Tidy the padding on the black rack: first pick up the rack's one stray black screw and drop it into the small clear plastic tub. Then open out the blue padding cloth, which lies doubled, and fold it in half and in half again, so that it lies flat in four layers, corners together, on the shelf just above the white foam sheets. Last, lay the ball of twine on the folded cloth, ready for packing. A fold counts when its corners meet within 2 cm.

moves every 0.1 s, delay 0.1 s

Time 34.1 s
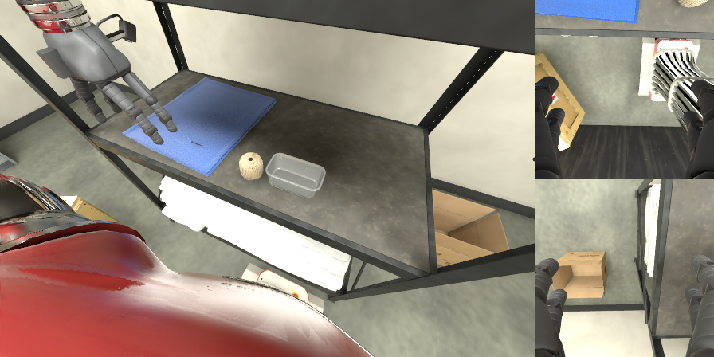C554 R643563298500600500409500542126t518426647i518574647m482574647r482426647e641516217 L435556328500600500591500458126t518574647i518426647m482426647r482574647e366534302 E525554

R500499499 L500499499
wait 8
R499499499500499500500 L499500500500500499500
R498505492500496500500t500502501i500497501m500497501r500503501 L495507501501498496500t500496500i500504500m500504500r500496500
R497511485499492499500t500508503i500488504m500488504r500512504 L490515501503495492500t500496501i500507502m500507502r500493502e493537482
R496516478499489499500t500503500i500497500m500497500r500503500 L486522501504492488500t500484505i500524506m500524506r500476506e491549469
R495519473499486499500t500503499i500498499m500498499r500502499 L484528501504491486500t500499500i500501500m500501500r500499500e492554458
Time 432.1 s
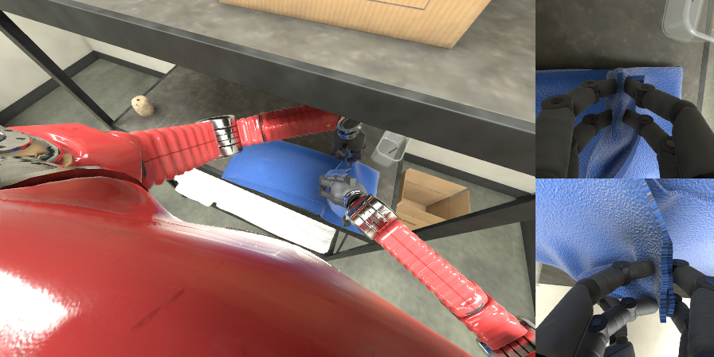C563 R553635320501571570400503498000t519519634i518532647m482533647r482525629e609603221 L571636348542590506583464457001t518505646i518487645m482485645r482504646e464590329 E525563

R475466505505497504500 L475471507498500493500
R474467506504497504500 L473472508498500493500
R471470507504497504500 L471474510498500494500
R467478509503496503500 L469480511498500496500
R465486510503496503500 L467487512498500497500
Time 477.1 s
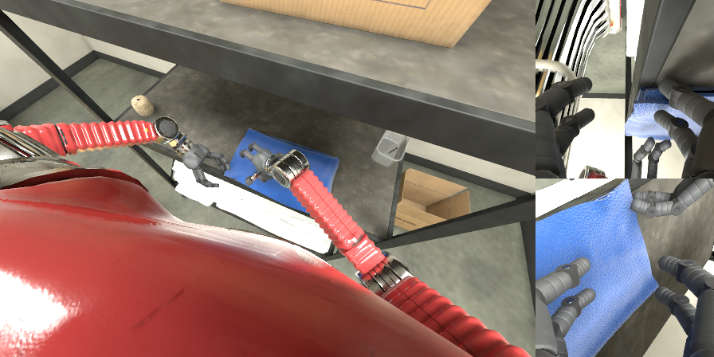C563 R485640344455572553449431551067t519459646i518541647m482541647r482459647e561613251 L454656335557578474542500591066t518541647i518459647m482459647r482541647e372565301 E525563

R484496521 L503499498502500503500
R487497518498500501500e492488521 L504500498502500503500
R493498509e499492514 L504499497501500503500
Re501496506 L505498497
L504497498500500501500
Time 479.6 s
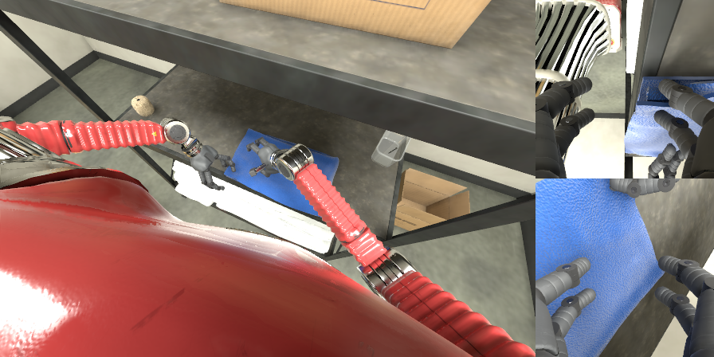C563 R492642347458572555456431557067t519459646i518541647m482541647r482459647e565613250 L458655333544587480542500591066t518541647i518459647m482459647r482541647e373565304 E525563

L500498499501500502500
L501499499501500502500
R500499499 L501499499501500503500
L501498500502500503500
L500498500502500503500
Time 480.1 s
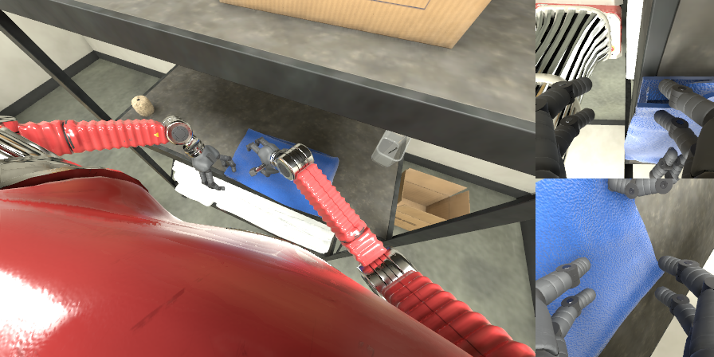C563 R492642347458572555456431557067t519459646i518541647m482541647r482459647e565613250 L459655333540590482542500591066t518541647i518459647m482459647r482541647e373566304 E525563

L500499499501500503500
L501499499501500503500
L501499499501500503500
L501498499501500503500
L501498499501500502500
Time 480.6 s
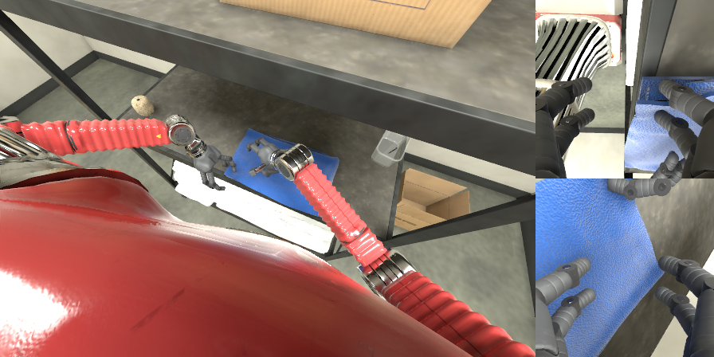C563 R492642347458572555456431557067t519459646i518541647m482541647r482459647e565613250 L459655333535592484541500591066t518541647i518459647m482459647r482541647e374567304 E525563

L501499499502500502500
L500499499502500503500
L500499499501500503500
hold
hold
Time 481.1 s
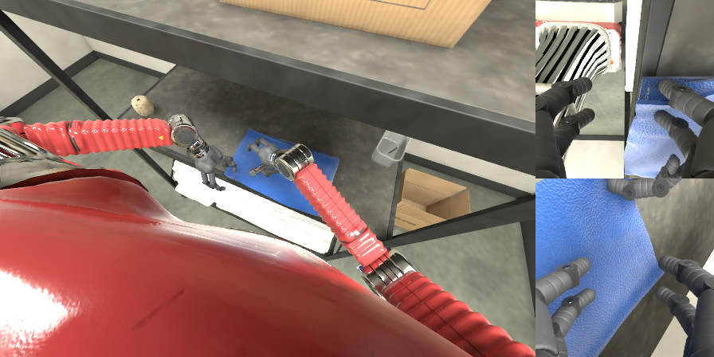C563 R492642347458572555456431557067t519459646i518541647m482541647r482459647e565613250 L459655333531594486541500591066t518541647i518459647m482459647r482541647e374567305 E525563

hold
L499498500500500499500
L498499501499500497500
L497499501498500496500
L497499501498500496500
L497499501499500497500
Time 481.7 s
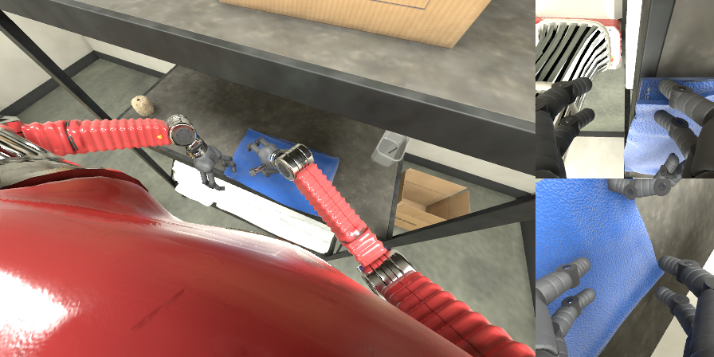C563 R492642347458572555456431557067t519459646i518541647m482541647r482459647e565613250 L458655333535592484541500591066t518541647i518459647m482459647r482541647e373566304 E525563

L498499501499500497500
L497499501498500496500
L497499501498500496500
L497499501499500496500
L498499500499500497500
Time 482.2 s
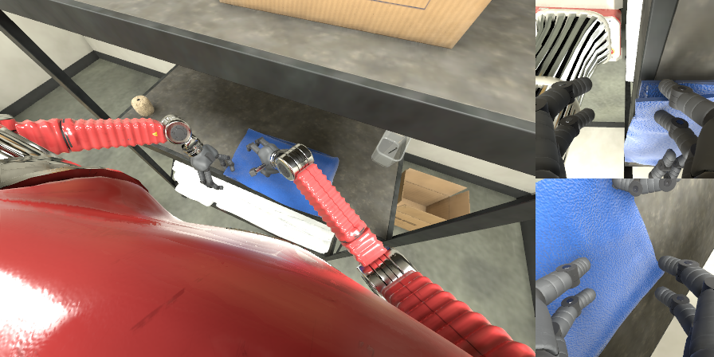C563 R492642347458572555456431557067t519459646i518541647m482541647r482459647e565613250 L457655334541589481542500591066t518541647i518459647m482459647r482541647e372564304 E525563

L497499500498500497500
L497499501498500496500
L497500501498500496500
L497500500498500496500
L497499501498500496500
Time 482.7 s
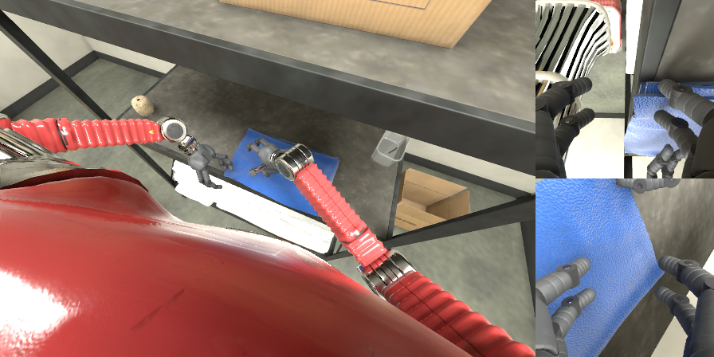C563 R492642347458572555456431557067t519459646i518541647m482541647r482459647e565613250 L456655334547586478542500591066t518541647i518459647m482459647r482541647e372564303 E525563

L497499502498500496500
L497500501498500495500
L497500500498500495500
L497500500498500496500
L497500501499500496500
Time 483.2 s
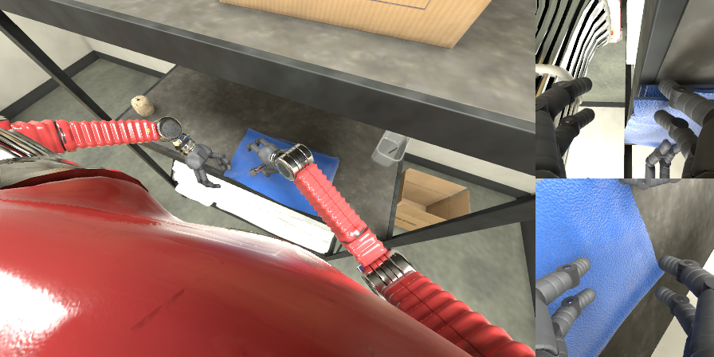C563 R492642347458572555456431557067t519459646i518541647m482541647r482459647e565613250 L454655335554581475541500591066t518541647i518459647m482459647r482541647e371564302 E525563

L497500501499500495500
L497500501498500495500
L497500501498500496500
L497499501498500497500
L498499501499500498500
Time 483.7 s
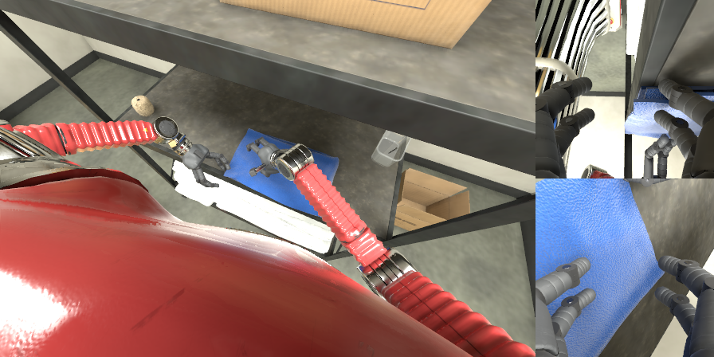C563 R492642347458572555456431557067t519459646i518541647m482541647r482459647e565613250 L453656336560575473541500591066t518541647i518459647m482459647r482541647e372566301 E525563

hold
hold
hold
L497498505499500498500t500503500i500496500m500496500r500503500
L495498510498500496500t500502500i500498500m500498500r500502500
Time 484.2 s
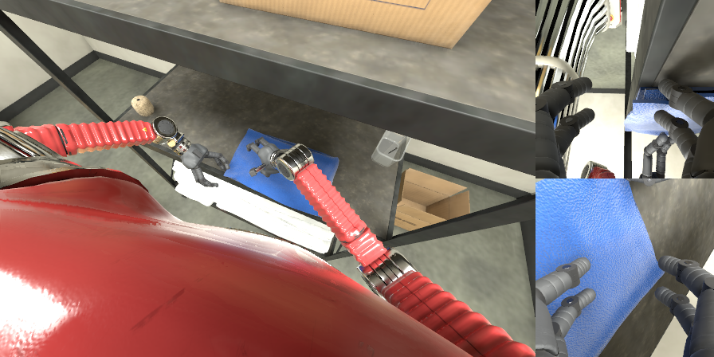C563 R492642347458572555456431557067t519459646i518541647m482541647r482459647e565613250 L452656337562574472541500591066t518541647i518459647m482459647r482541647e372566301 E525563

L499498512t500505500i500495500m500495500r500505500
L503499512499500498500t500501500i500498500m500499500r500502500
L505499511t500504500i500495500m500495500r500505500
L505500511500500499500t500501500i500498500m500498500r500502500
L505500511500500498500t500505500i500495500m500495500r500505500
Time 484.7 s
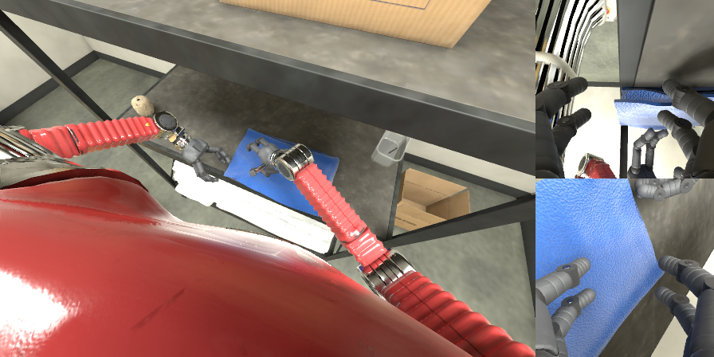C563 R492642347458572555456431557067t519459646i518541647m482541647r482459647e565613250 L453656343564571471541500591076t518546647i518454647m482454647r482546647e375572302 E525563

L505500509t500507500i500493500m500493500r500507500
L503499506t500509500i500491500m500491500r500509500
hold
L500499500500500500500
hold
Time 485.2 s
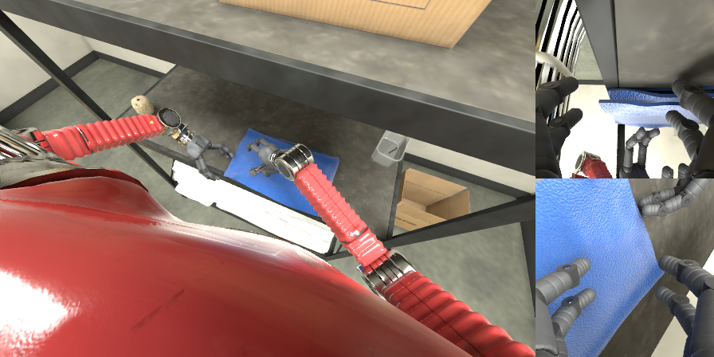C563 R492642347458572555456431557067t519459646i518541647m482541647r482459647e565613250 L455656346565569470542500591094t518555647i518445647m482445647r482555647e377574304 E525563

hold
L502499499502500504500
L504499498504500508500
L505499497504500509500
L504499497504500509500
L504499498
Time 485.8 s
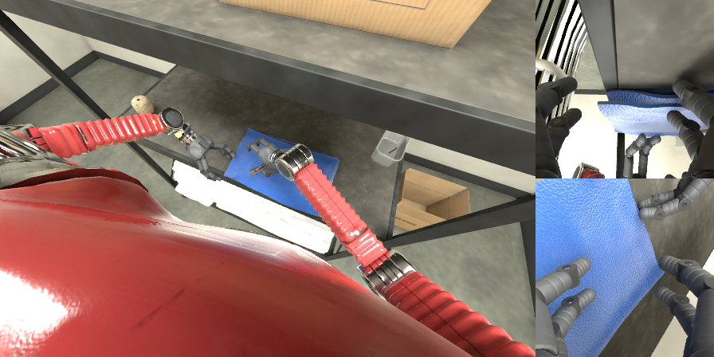C563 R492642347458572555456431557067t519459646i518541647m482541647r482459647e565613250 L456657345558577474542500591095t518555647i518445647m482445647r482556647e376571305 E525563

L503499498
L503499498499500499500
L502499498499500498500
L501497499498500495500
L499495500496500491500
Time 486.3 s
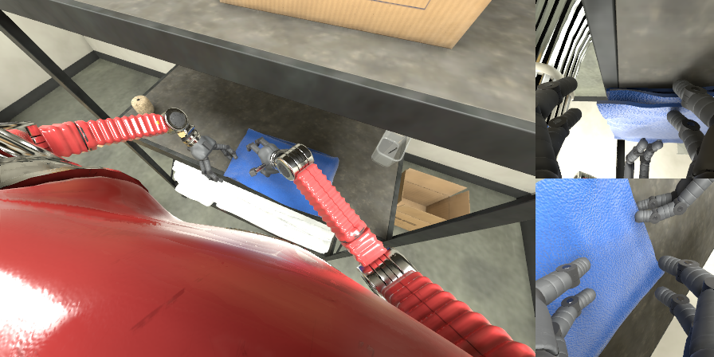C563 R492642347458572555456431557067t519459646i518541647m482541647r482459647e565613250 L458656344557578474542500591095t518555647i518445647m482445647r482556647e377572305 E525563

L499493500495500489500
L499492500495500488500
L499493499495500489500
L500494500496500491500
L501496500497500495500
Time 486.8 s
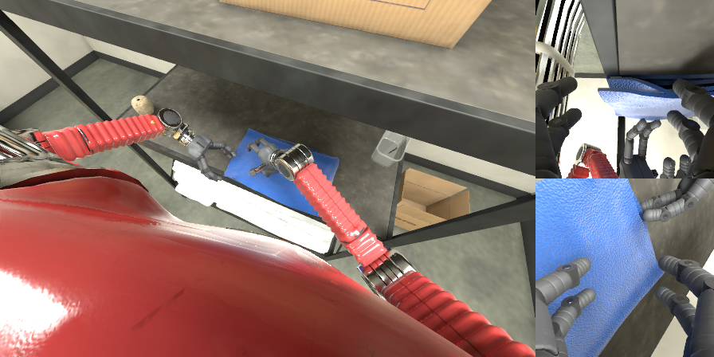C563 R492642347458572555456431557067t519459646i518541647m482541647r482459647e565613250 L458653344571563468542500591095t518555647i518445647m482445647r482556647e378576303 E525563

hold
L500498499
hold
hold
L502498499500500499500
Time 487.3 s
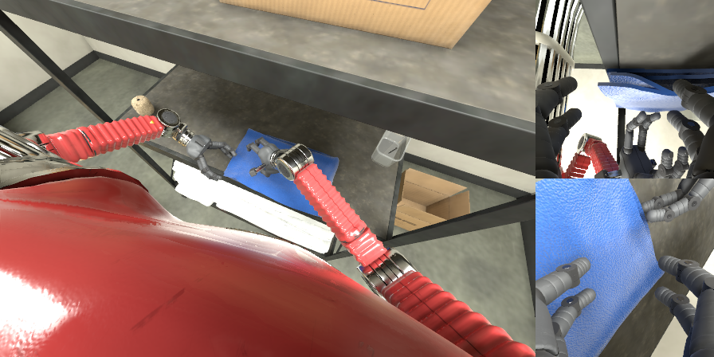C563 R492642347458572555456431557067t519459646i518541647m482541647r482459647e565613250 L458652344572560467542500591095t518555647i518445647m482445647r482556647e378576303 E525563

L504497498500500498500
L505497497
L504499497500500500500
L504500497500500501500
L505500497
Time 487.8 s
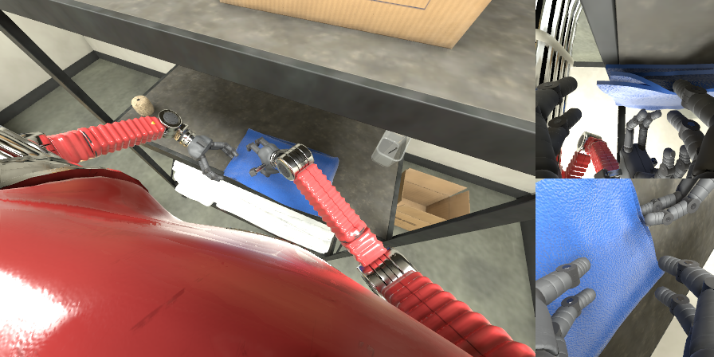C563 R492642347458572555456431557067t519459646i518541647m482541647r482459647e565613250 L460652343573560467542500591095t518556647i518445647m482445647r482556647e378577303 E525563

L505501497501500502500
L505502498
L505501498501500502500
L505501497501500502500
L503500498
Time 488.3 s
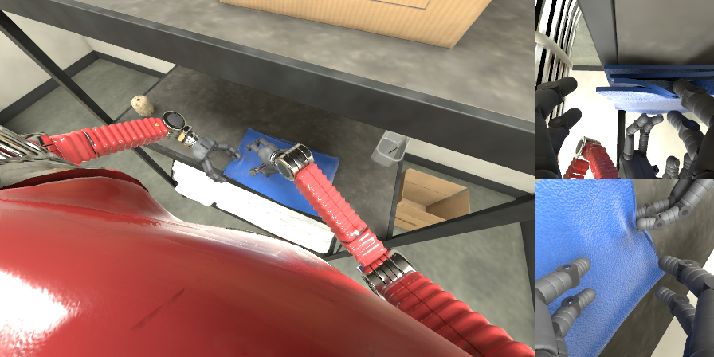C563 R492642347458572555456431557067t519459646i518541647m482541647r482459647e565613250 L463653342571562468542500591095t518556647i518445647m482445647r482556647e379577303 E525563

hold
hold
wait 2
R511498492500503500500
R523498485499505499500
R533499479499507499500
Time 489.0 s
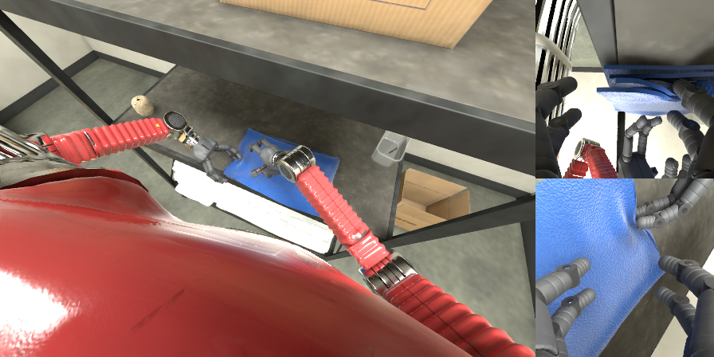C563 R497641344460573556458431559067t519459646i518541647m482541647r482459647e568614246 L463653342571563468542500591095t518556647i518445647m482445647r482556647e379577303 E525563

R536499476498508499500 L501499499
R538499475498509499500 L502500499500500501500
R538499476498508499500 L502500499
R539499475498508499500 L502501499501500501500
R538499475498509499500 L501501498501500501500
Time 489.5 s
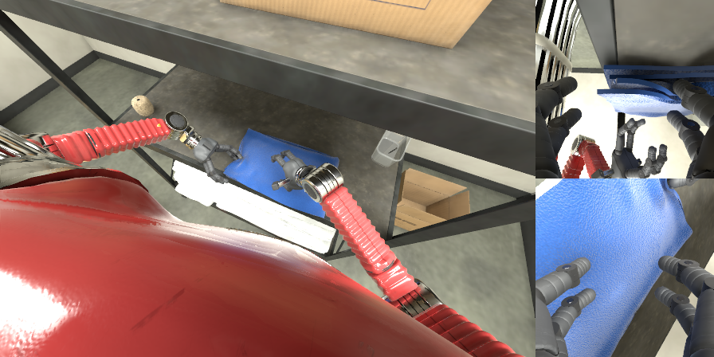C563 R517641331470575559467434567067t519459646i518541647m482541647r482459647e579616230 L464654342570564468542500591095t518556647i518445647m482445647r482556647e379577303 E525563

R535501478499508499500
R531504481499507499500
R523507487499505499500 L500500500
R514509492
R506505497 L500499500
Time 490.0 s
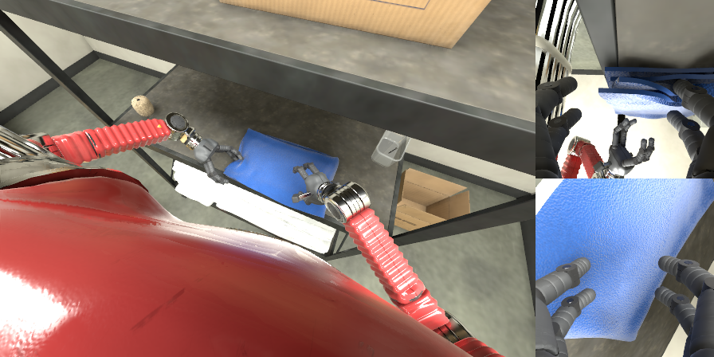C563 R531644323477576560473436572067t519459646i518541647m482541647r482459647e586616218 L464654342570564468541500591095t518556647i518445647m482445647r482556647e379577303 E525563

R502502499
hold
hold
R500500500
R499502500 L500500500
R499503500 Lt500499500
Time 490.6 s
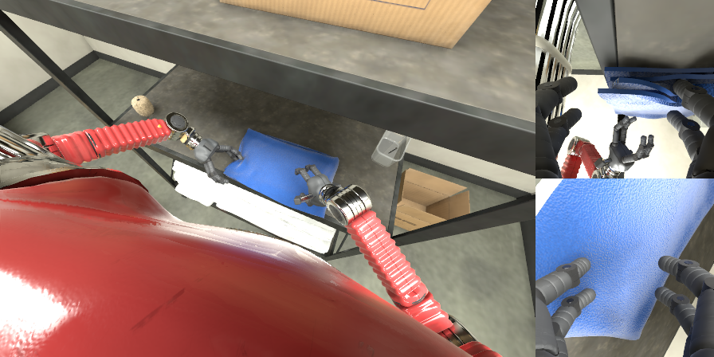C563 R532646323478577560473436572067t519459646i518541647m482541647r482459647e587616218 L464654342570564468541500591095t518556647i518445647m482445647r482556647e379577303 E525563

R500503499 L500500499t500499500
R500503499 L500500499t500500499
R500503500 L500500499
R500503500
R500502500 L500500500
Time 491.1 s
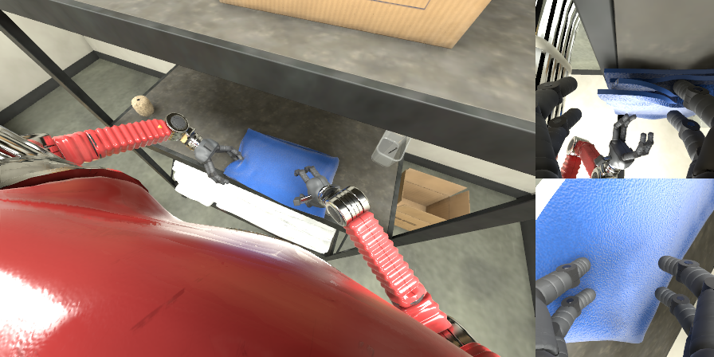C563 R532648323477577560473436572067t519459646i518541647m482541647r482459647e586616217 L464655342570564468541500591095t518556646i518445647m482445647r482556647e379577303 E525563

hold
Lt500500501
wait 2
R500500500 L500501499
R501501499 L500502499
R502501499
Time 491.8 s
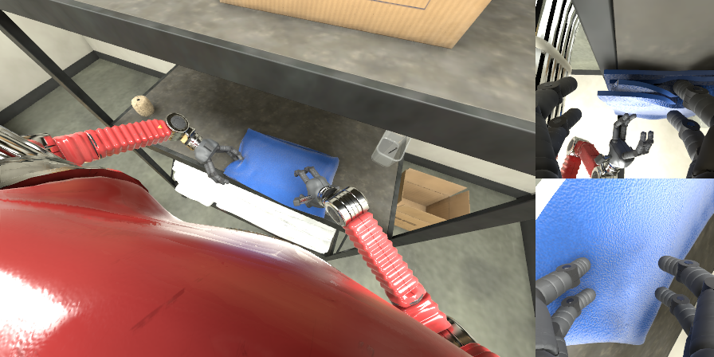C563 R532649323477577560473436572067t519459646i518541647m482541647r482459647e586616217 L464655342570564469541499591095t518556647i518445647m482445647r482556647e379578303 E525563

R504500498 Lt501499501
R504500498
R504499498
R504499498 Lt501499500
R504499498
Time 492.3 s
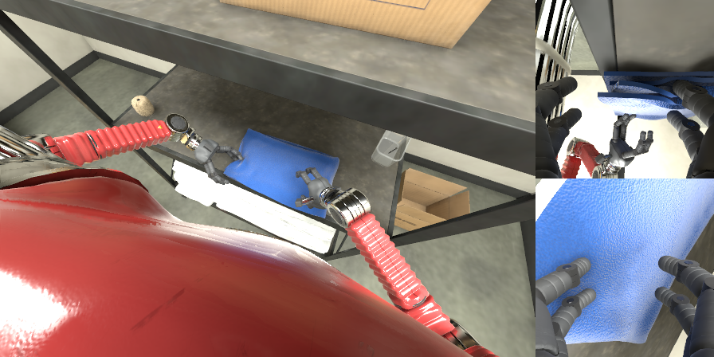C563 R534649322478577560473436572066t519459646i518541647m482541647r482460647e588615216 L464655342570564469541499591095t518556647i518445647m482445647r482556647e379578303 E525563

Rr500499500
R501499499t499500501 L500501499
Rr500498500
Lt501499500
hold
R501500499
R502501499
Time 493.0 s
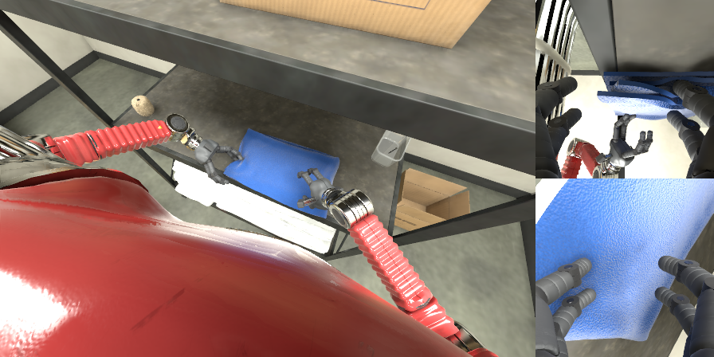C563 R535649321477577560473436572066t518460647i518541647m482541647r482460647e588615215 L464656342570564469541499591095t518555647i518445647m482445647r482556647e379578303 E525563

R503501498
R504500498t501499499r500497499
R505499498 Lt501499500
R505499498t501498499
R504500498t500498500
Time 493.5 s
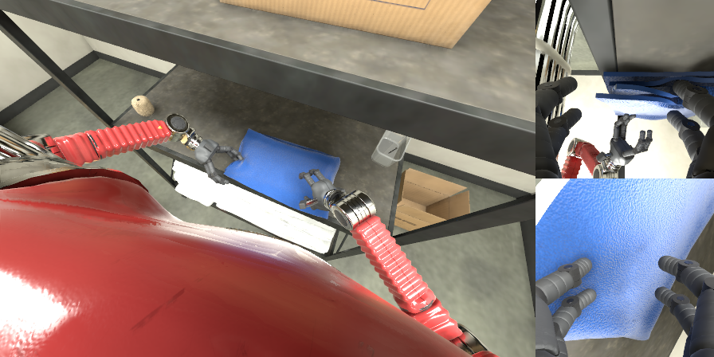C563 R537649321477577560473436572066t519460646i518541647m482541647r482460646e590614214 L464656342570564469542499591095t518556647i518445647m482445647r482556647e379578303 E525563

R504500498
Rr500497501
hold
hold
R500491500
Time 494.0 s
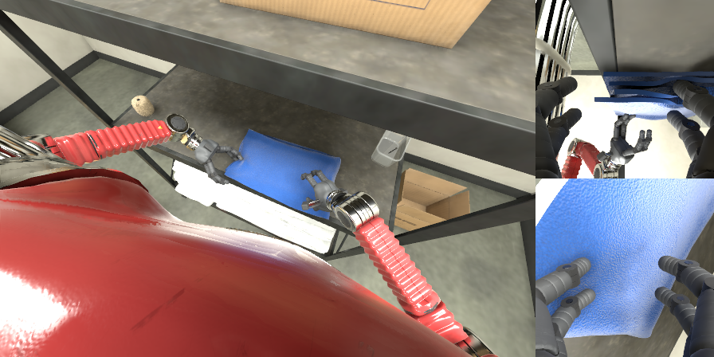C563 R538650320477576560473436572066t519459646i518541647m482541647r482459646e591614213 L464656342570564469542499591095t518556646i518445647m482445647r482556647e379578303 E525563

R498483502
R488481511501499500500
R477483521502497501500r500501500
R469487529502495501500t500501500r500502500
R464489533502494501500
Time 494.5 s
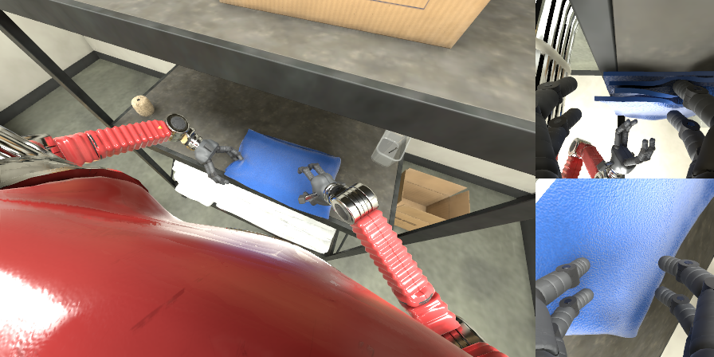C563 R532642326475575561472434570067t519458646i518541647m482541647r482457647e586615224 L464656342570564469542499591095t519556646i518445647m482445647r482556647e379578303 E525563

R460492535502493501500
R457495535502492501500
R456498535502491501500
R455499534502491501500
R454499535502491501500
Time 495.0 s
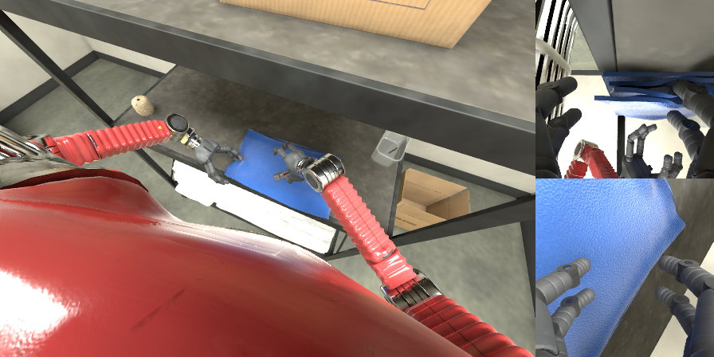C563 R509640345465573559463432563066t519459646i518541647m482541647r482459647e572614246 L464656342570564469542499591095t519556646i518445647m482445647r482556647e379578303 E525563

R455500533501491501500
R459501531501492501500
R463502527502492501500
R475507518501494501500
R486511509501496501500
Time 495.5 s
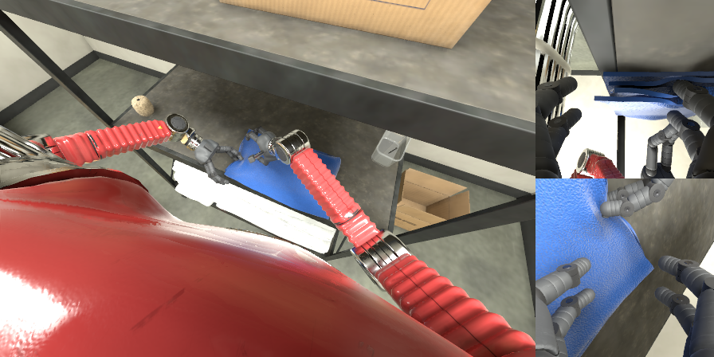C563 R487641361456571555455430555066t519459646i518541647m482541647r482459647e559606262 L464656342570564469542499591095t518555646i518445647m482445647r482556647e379578303 E525563

R496508502
R499501500500500500500
hold
R500499500
hold
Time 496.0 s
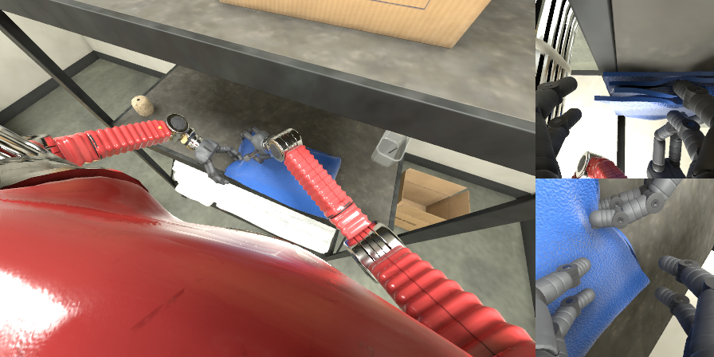C563 R485644363454571554454429554066t519459646i518541647m482541647r482459647e558606263 L464656342570564469542499591095t518555646i518445647m482445647r482556647e379578303 E525563

hold
R500503499
R500506499
R500507500
R500506500 Lt501500501
R500505500
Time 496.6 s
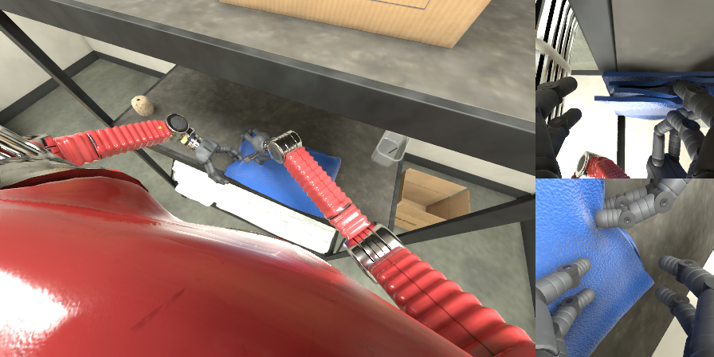C563 R485647363454571554454429554066t519459646i518541647m482541647r482459647e557606263 L464656342570564469542499591095t518555646i518445647m482445647r482556647e379578303 E525563

R502504500
R503501501
R505500502
R505500503
R505500503t500499500
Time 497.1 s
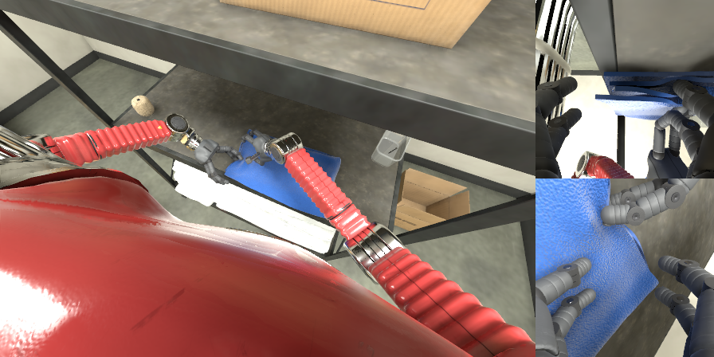C563 R486649363454571554454429554066t519460646i518541647m482541647r482459647e558606263 L464656342570564469541499591095t518556647i518445647m482445647r482556647e379578303 E525563

R505499503 Lt500499500
R505499502
R503500501
Rr500499500
Lt501500500
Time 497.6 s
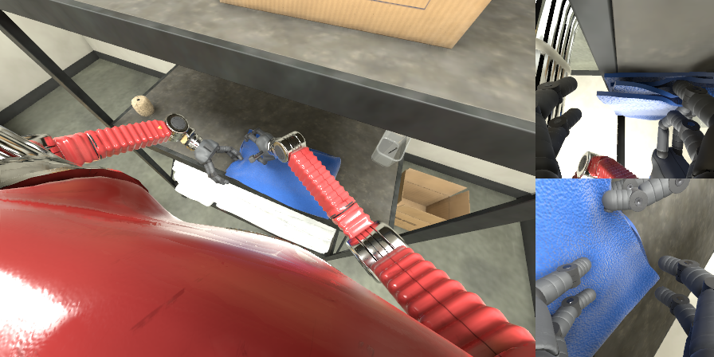C563 R488649364454571554454429554066t519459646i518541647m482541647r482460647e559606263 L464656342570564469541499591095t518555647i518445647m482445647r482556647e379578303 E525563

R500499500t499499501
hold
R502499501r500498500
R504499503t500499500
R505499504 Lt501499500
R505499504
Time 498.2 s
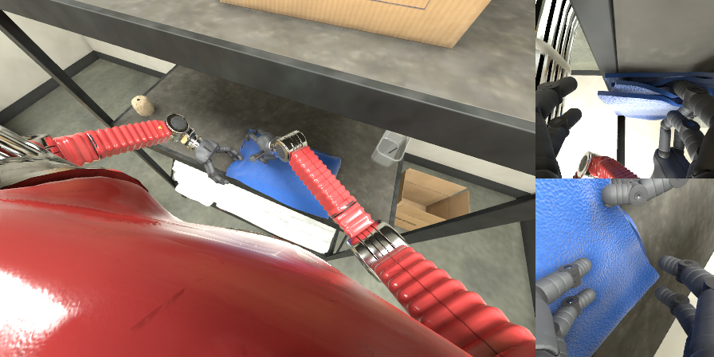C563 R490649365455571554454429554066t518459647i518541647m482541647r482459647e560605264 L464656342570564469541499591095t518556647i518445647m482445647r482556647e379578303 E525563

R505499503
R504499503
R503499502 Lt502499500
hold
Rt500499499
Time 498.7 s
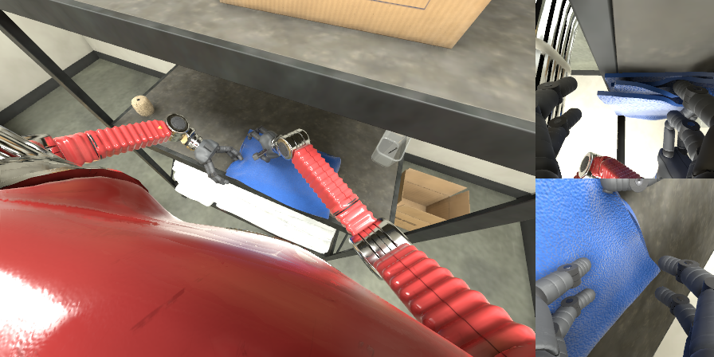C563 R491649366454571554454429554066t518459647i518541647m482541647r482459647e560605264 L464655342570564469542499591095t519556646i518445647m482445647r482556647e379578303 E525563

hold
Lt501499500
L500498500
L500495500
L500493499t500499500
L500492500
Rt500499501 L501494502
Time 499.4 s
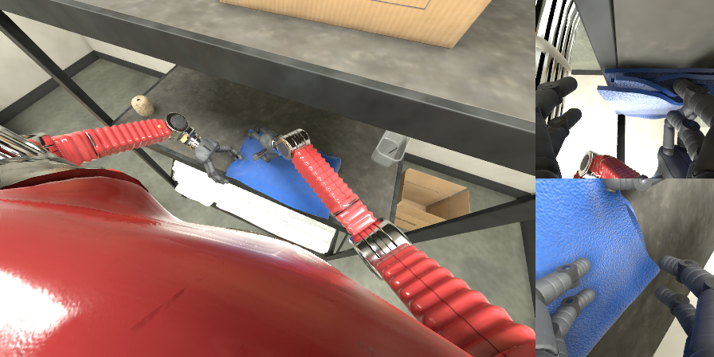C563 R491649366455571554454429554066t518459646i518541647m482541647r482459647e560605264 L464654341570564468542500591095t519555646i518445647m482445647r482556647e378576303 E525563

L502497504t499500501
L503498505t499501501
L503498505t499501500
L502498504
L502499504
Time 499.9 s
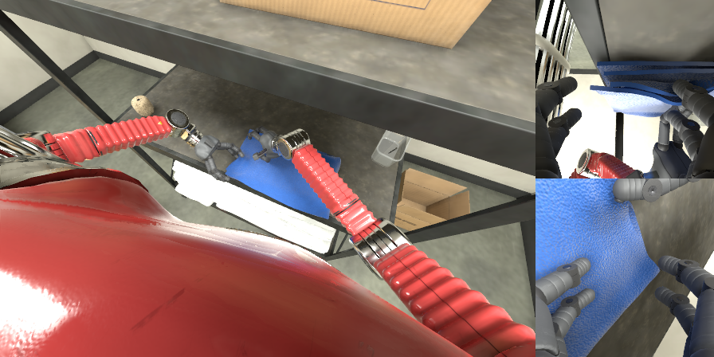C563 R491649366455571554454429554067t518459647i518541647m482541647r482459647e560605264 L465653344570564468542500591095t518556647i518445647m482445647r482556647e380577304 E525563

hold
L501499501
hold
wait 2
L495499499
L490499498
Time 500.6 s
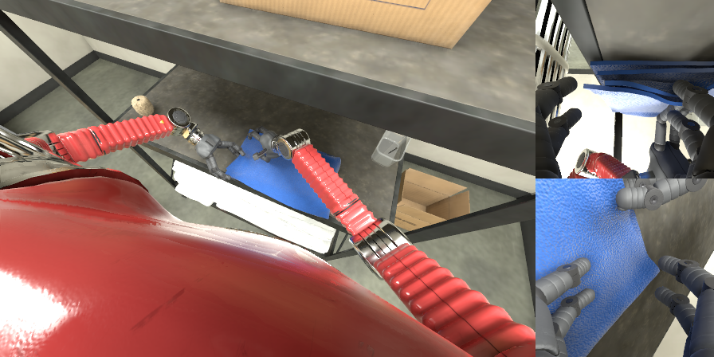C563 R491649366455571554454429554067t518459647i518541647m482541647r482459647e560605264 L466653345570564468542500591095t518556647i518445647m482445647r482556647e380578305 E525563

L487500499500500501500
L486501501501500502500
Rt500500499 L486501502501500503500
L485502502501500503500
R500494500r500499500 L485503502502500503500
